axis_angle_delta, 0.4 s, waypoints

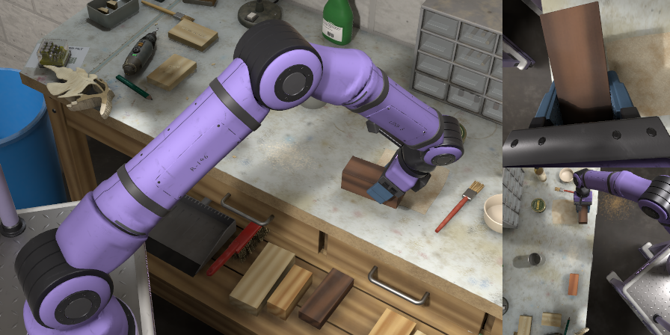R 835 166 89, -38 32 -87, 64 77 0, 50. Camera 404 -887 1270, 11 69 -71, 98 -18 -2

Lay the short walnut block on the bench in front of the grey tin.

position: -6.0 14.1 0.5; rotation: 0.13 0.08 -0.99 2.8; gripper: 4.0
